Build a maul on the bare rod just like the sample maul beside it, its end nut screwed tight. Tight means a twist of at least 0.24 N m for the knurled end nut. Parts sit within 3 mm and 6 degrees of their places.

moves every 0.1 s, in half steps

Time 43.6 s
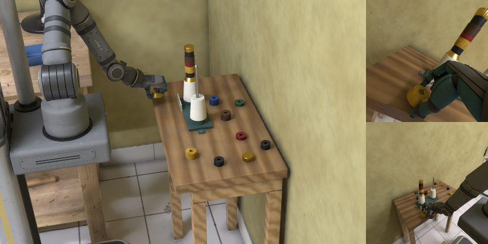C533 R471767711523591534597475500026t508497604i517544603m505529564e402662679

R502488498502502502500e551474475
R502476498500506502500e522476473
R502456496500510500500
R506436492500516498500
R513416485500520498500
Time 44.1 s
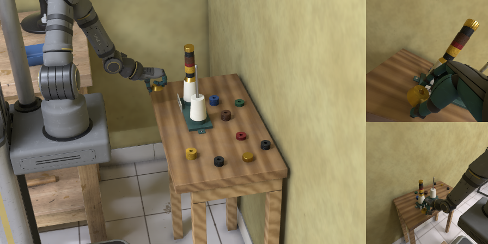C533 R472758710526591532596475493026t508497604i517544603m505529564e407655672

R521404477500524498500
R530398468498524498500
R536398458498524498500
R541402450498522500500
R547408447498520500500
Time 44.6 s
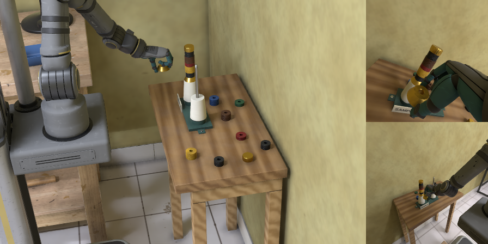C533 R479736702533591526593474475026t508497604i517544603m505529564e407644653

R551414441498518498500
R556418437498516498500
R558422433500514498500
R562426429500512498500
R566436426500512498500
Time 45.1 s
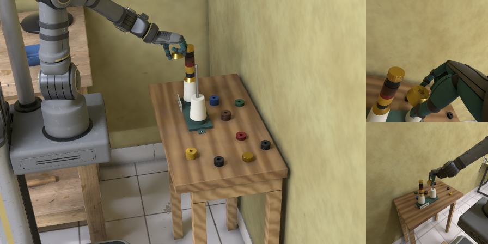C533 R492718687536591522590472465026t508497604i517544603m505529564e409639635

R571448420498510500500
R568470426498508500500
R562492433
R543512454
R521524475500502498500
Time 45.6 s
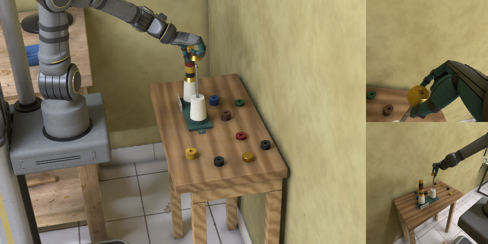C533 R505714672537591519588472461026t508497604i517544603m505529564e410639631

R506520492
R502512498
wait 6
R500500498
hold
hold
hold
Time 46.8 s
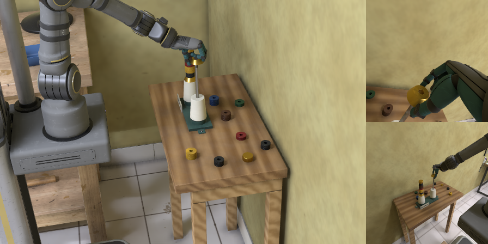C533 R506716672538591519587471461026t508497604i517544603m505529564e410639633

R500502498508500498500
R496506496514500497500
R496508494512500497500
R498508496
R500508498
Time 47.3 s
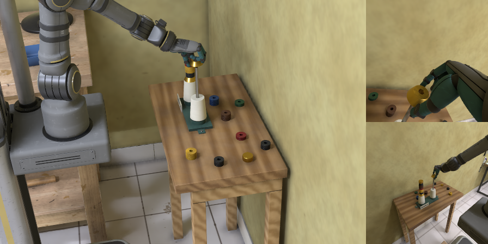C533 R505718672540588525587472459026t508497604i517544603m505529564e410639632

R500508498
R502508498
R502508498
R502506500
hold
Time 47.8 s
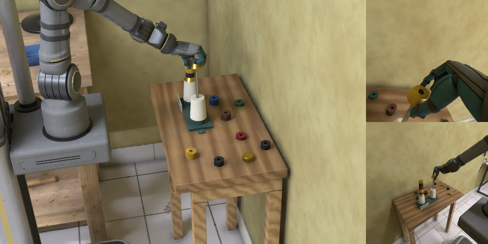C533 R505720672540588524587472459026t508497604i517544603m505529564e411639634

hold
R500500498
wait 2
R500524500
R502550500
R502572502e516516581
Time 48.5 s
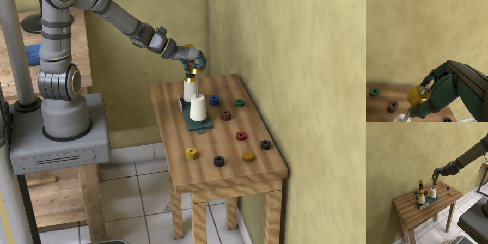C533 R505724672540588525587472459026t508497604i517544603m505529564e412640638

R502580500
R500586500
R500588496
R500570496
R500544496
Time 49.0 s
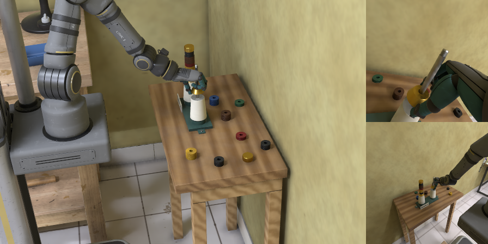C533 R505744672540588524587472459026t508497604i517544603m505529564e418647657

R500518498502500500500
R500506498
hold
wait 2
Rt501504501i500496498
Rt500499500i500499500
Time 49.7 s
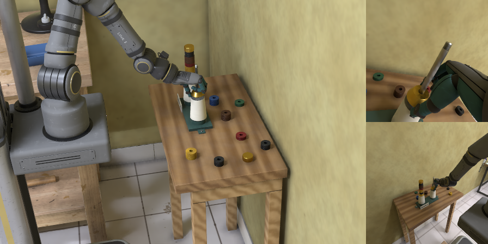C533 R505746672540588525587473459026t508497604i517544603m505529564e419648659

Ri500501500
Rt500499500i500502500
Rt500498500i500503500
Rt500498500i500505500
Rt503495500i499518503m500504500
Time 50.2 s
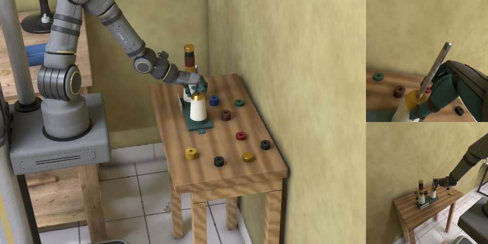C533 R505745672540588525587472459030t508495604i517546603m505529564e419648659

Rt504495500i498526504m500504501
Ri497532502m500504501
Ri497525499m500504500
Rt501499500m500503499
Rt501500500i499509498m500503498
